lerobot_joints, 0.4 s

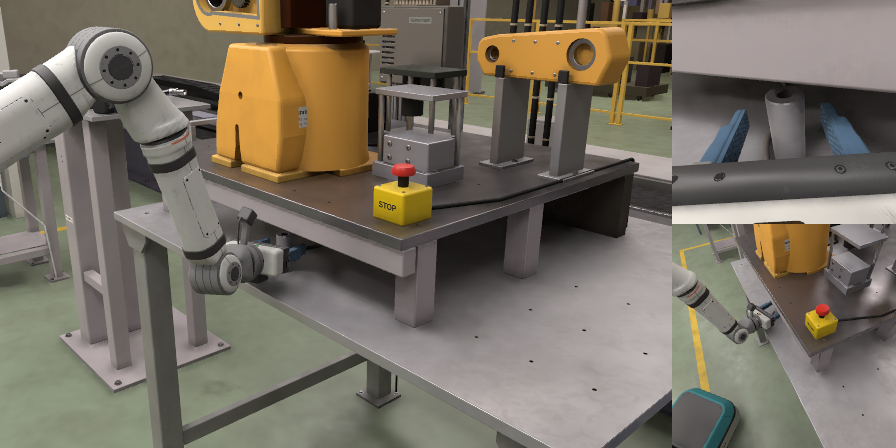R joints 49 55 108 150 68 8, 586 -455 49, 92 -37 -12, -37 -93 0, 70. Torso joints 505. Camera -626 -640 505, 95 6 -32, 7 -100 0
{"j1.pos": 49.4, "j2.pos": 55.3, "j3.pos": 108.2, "j4.pos": 150.3, "j5.pos": 68.4, "j6.pos": 8.0, "grip.pos": 64, "t1.pos": 505.0}

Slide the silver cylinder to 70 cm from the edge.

{"j1.pos": 53.7, "j2.pos": 52.0, "j3.pos": 119.7, "j4.pos": 144.6, "j5.pos": 76.4, "j6.pos": 4.8, "grip.pos": 64, "t1.pos": 505.0}
